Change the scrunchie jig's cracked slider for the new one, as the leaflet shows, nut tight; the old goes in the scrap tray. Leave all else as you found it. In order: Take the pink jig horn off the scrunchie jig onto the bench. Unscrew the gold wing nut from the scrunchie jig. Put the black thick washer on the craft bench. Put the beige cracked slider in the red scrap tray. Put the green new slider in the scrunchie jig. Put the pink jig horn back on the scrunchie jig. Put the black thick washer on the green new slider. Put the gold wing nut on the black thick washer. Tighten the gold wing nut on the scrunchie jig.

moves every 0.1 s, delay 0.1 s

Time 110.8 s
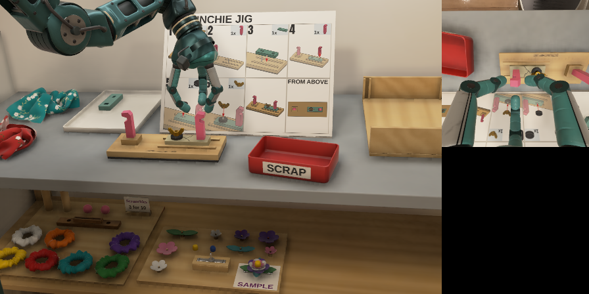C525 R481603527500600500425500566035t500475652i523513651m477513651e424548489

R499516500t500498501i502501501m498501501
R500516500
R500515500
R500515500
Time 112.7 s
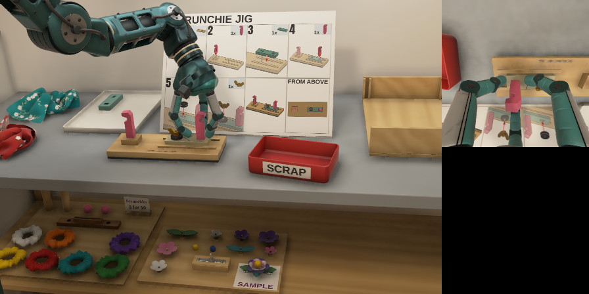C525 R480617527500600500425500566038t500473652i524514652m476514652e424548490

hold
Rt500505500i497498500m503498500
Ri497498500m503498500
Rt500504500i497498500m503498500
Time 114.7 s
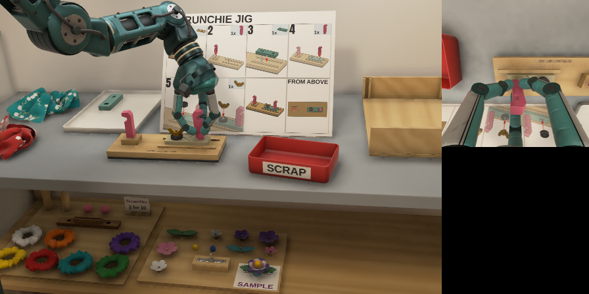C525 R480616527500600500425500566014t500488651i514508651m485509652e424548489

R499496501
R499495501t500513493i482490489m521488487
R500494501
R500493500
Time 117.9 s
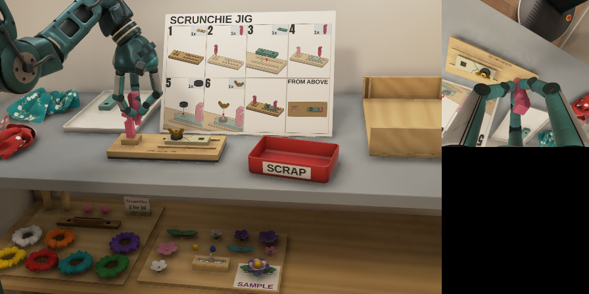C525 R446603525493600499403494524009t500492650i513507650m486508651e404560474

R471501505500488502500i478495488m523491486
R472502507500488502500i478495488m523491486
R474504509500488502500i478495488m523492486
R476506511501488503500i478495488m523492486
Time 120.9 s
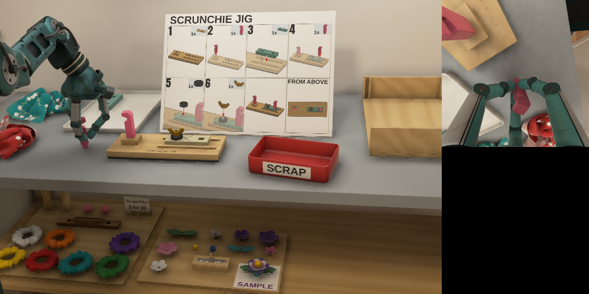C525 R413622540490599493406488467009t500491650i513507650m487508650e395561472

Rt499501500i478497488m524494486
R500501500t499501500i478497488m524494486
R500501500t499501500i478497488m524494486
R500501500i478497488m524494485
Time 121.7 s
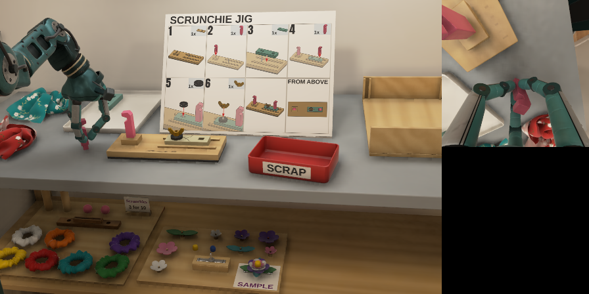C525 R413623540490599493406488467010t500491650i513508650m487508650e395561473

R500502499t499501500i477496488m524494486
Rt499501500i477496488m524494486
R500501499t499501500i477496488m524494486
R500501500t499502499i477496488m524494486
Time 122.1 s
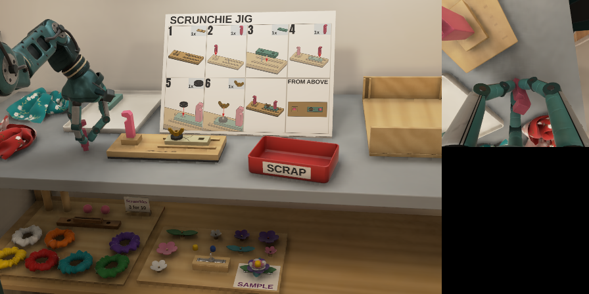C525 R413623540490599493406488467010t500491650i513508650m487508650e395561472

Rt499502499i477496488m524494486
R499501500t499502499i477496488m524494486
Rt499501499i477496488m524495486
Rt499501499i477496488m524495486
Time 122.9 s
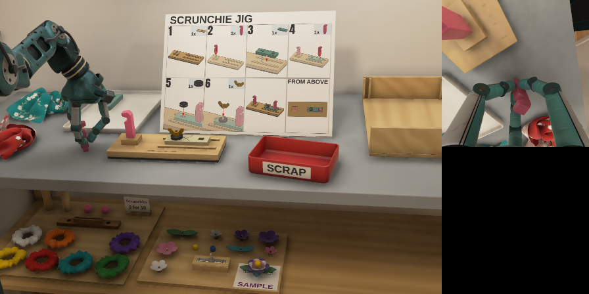C525 R412624540490599493406488467010t500491650i513508650m487508650e395561472

Ri477496488m524495486
R500501500t499501499i477496488m524495486
Rt499501499i477496488m524495486
R500500500t499501499i477496488m524495486
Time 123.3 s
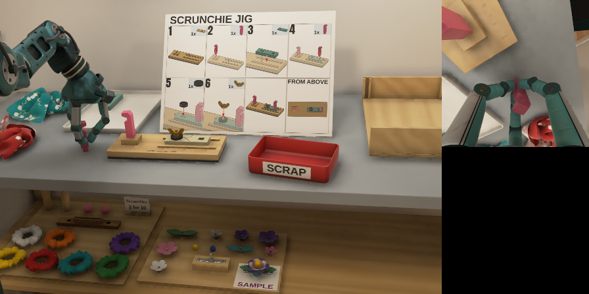C525 R412624540490599493406488467010t500491650i513508650m487508650e395561472

Rt499502499i477496488m524495486
Rt499502499i477496488m524495486
Rt499502499i477496488m524495486
Rt499501499i477496488m524495486
Ri477496488m524495487
Ri477496488m524495487
Rt499502500i477496488m524495487
Rt499502500i477496488m524495487
Rt499502500i477496488m524495487
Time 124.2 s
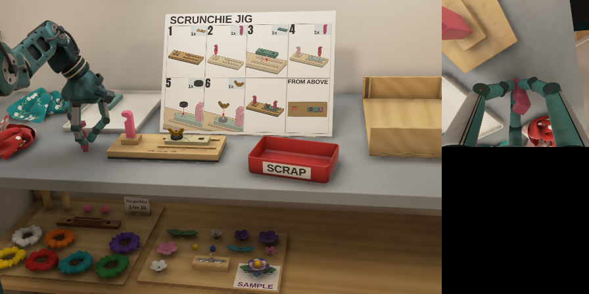C525 R412624540490599493406488467010t500490650i513508650m487508650e395561472

R500501500t499501499i477496488m524495487
Rt499501499i477496488m524495487
Rt499501499i477496488m524495487
Ri477496488m524495487
Ri477496488m524495487
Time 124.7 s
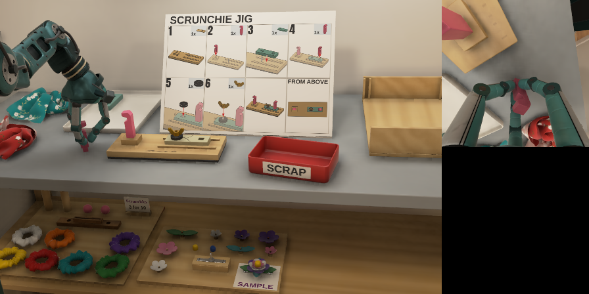C525 R412624540490599493406488467010t500491650i513508650m487508650e395561472

Ri477496488m524495487
R500500500i477496488m524495487
Ri477496488m524495487
Ri477496488m524495487
Ri477496488m524495487
Ri477496488m524495487
Ri481493489m520492488
Rt500501500i490498496m510498496
Rt500499500i500500501m500500501
Ri501500500m499500500
Rt500498500i501501500m499501500
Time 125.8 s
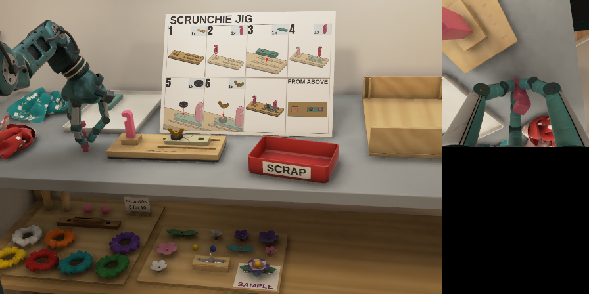C525 R412624540490599493406488467011t500490650i514508651m486508651e395561472

Rt500497500i501501499m499501499
Rt500495500i503502499m497502499
Rt500486501i510506500m490506500
Rt500483502i514508502m486508502
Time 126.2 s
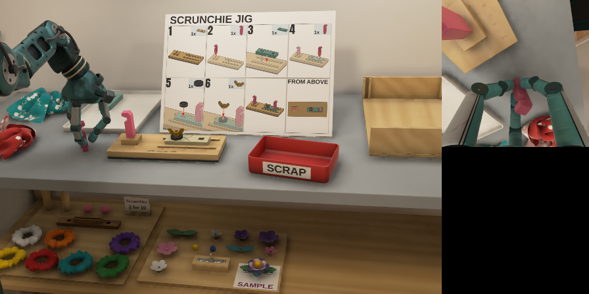C525 R412624540490599493406488467016t500487650i516509651m484509650e395561472

Rt500486502i510506502m490506502
Rt500492501i504502501m496503501
hold
hold
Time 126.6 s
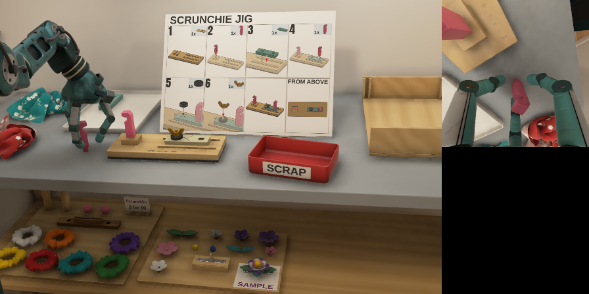C525 R412624540490599493406488467045t500470652i528516652m472516652e395561472

Rt500499500
hold
hold
hold
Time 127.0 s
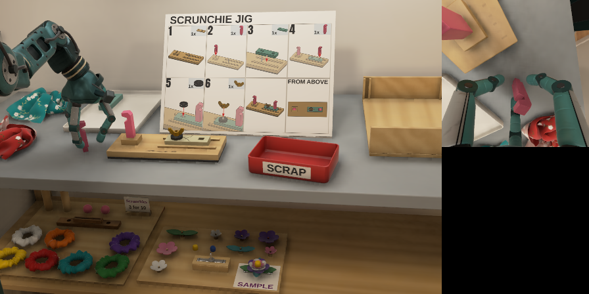C525 R412624540490599493406488467046t500469652i527516652m473516652e395561472

hold
hold
hold
hold
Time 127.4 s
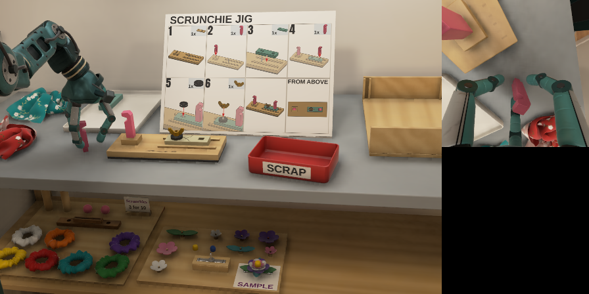C525 R412624540490599493406488467046t500469652i527516652m473516652e395561472

hold
hold
hold
hold
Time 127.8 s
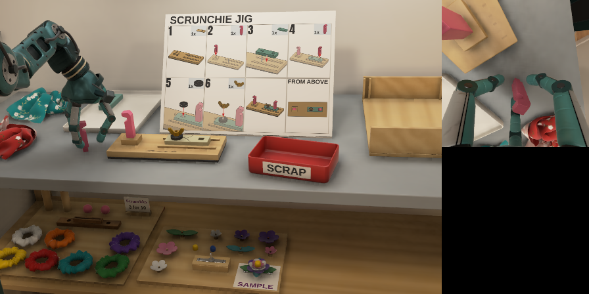C525 R412624540490599493406488467046t500469652i527516652m473516652e395561472

hold
hold
hold
R500495500
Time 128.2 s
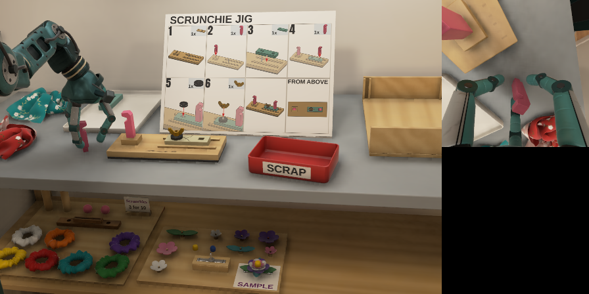C525 R412624540490599493406488467046t500469652i527516652m473516652e395561472

R500490500
R500485500
R500480500
R500474500
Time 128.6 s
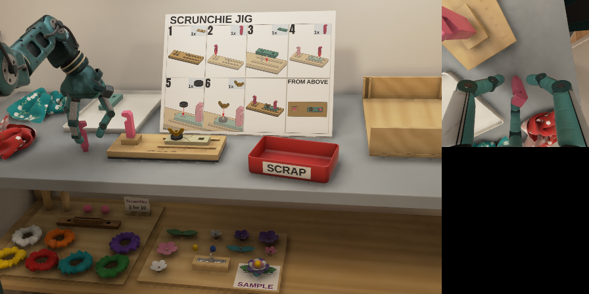C525 R412620540490599493406488467046t500469652i527516652m473516652e395561472

R502470499500501500500
R507473498500505500500
R513478497500509499500
R516482497499511498500
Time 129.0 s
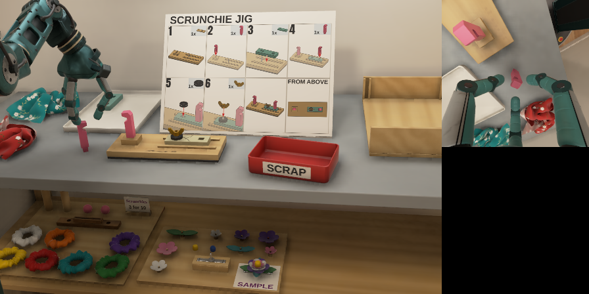C525 R414608539490599494405488470046t500469652i527516652m473516652e395561473

R518485497499513498500
R521490496500514499500
R524494495500514498500
R525497496500513498500
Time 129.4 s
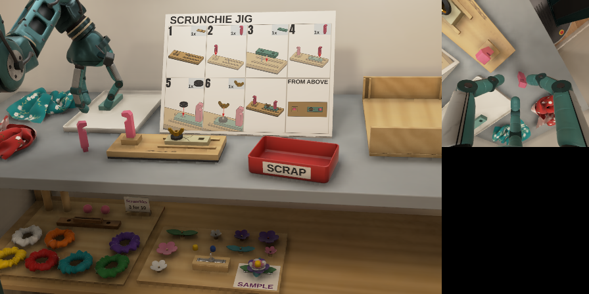C525 R422602538491599496401490489046t500469652i527516652m473516652e397560475

R525499497500513498500
R525500496500514498500
R524500495500514498500
R525500496500514498500
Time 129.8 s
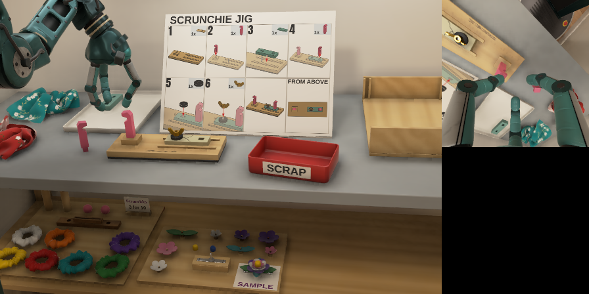C525 R433601536493600498401493510046t500469652i527516652m473516652e401559478

R525500496500514498500
R525500496500513498500
R525499496500513498500
R525499496499514498500
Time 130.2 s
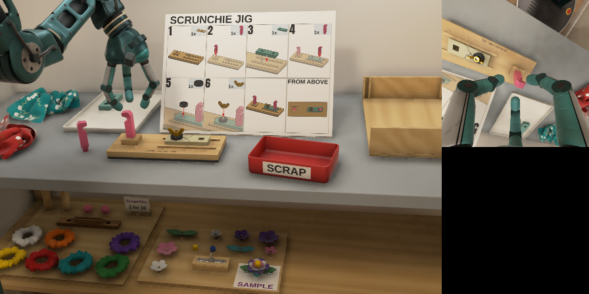C525 R444601534495600499405495531046t500469652i527516652m473516652e405557481

R525500496500514498500
R525501496500513498500
R525501496500513498500
R522508496500512498500
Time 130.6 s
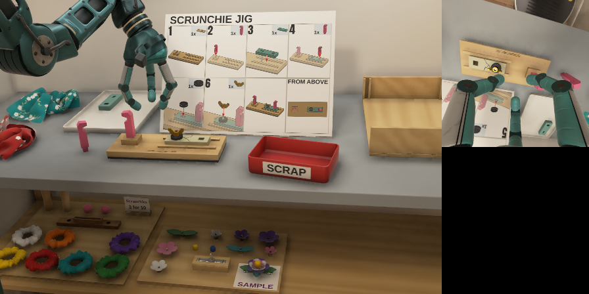C525 R455601532497600500413498550046t500469652i527516652m473516652e410555484

R518516497500510499500
R515519498500508499500
R512518499500506499500
R508515499500504499500
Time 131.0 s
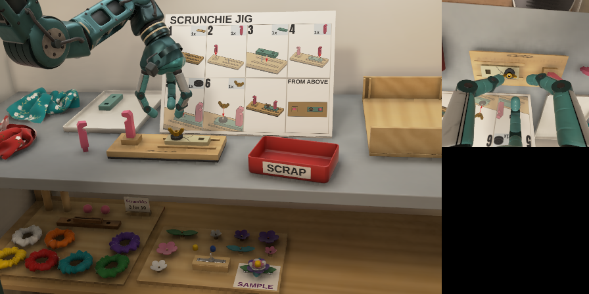C525 R463606531499600500421499562046t500469652i527516652m473516652e415553487

R506510498500503499500
R503505498
hold
hold
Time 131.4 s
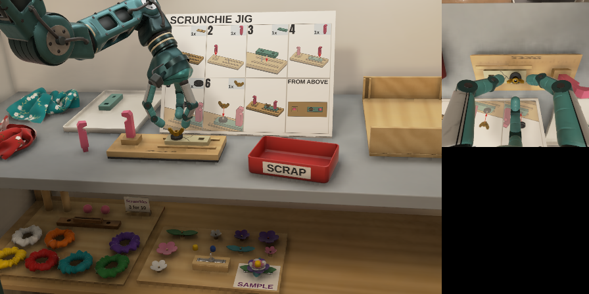C525 R467612530500600500425500567046t500469652i527516652m473516652e416552487

hold
R500501500
R500503500
R500505501
R500505501
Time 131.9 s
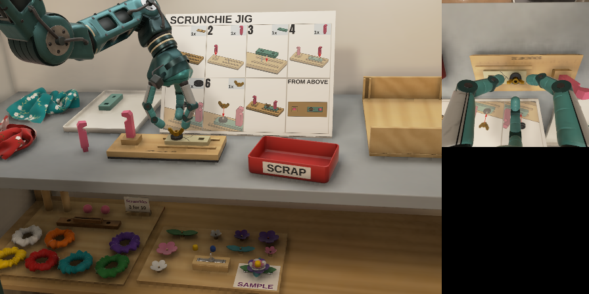C525 R467612530500600500425500567046t500469652i527516652m473516652e416552487

R500505501
R500506500
R500506500
R500505500
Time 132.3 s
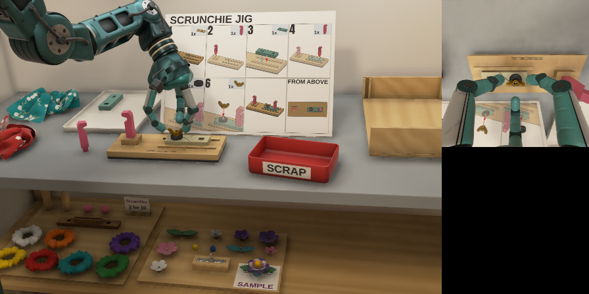C525 R467615530500600500425500566046t500469652i527516652m473516652e417552488

R500505500
R500505500
R500506500
R500505500
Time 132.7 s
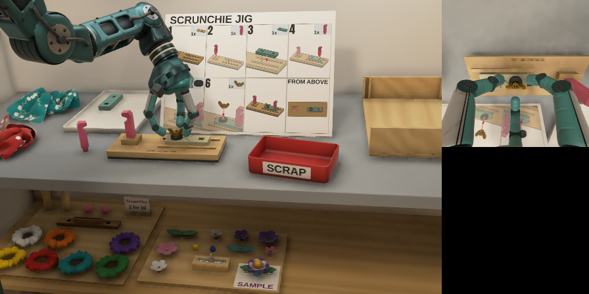C525 R467617530500600500425500566046t500469652i527516652m473516652e417552488

R500504500
R500503499
hold
R500500500
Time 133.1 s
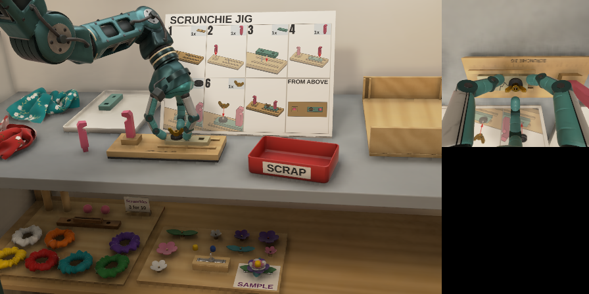C525 R467619530500600500425500566046t500469652i527516652m473516652e417552488

hold
Rm499500500
Rt500505500i496498500m503498500
hold
Rt500505500
Rt500505500i496498500m503498500
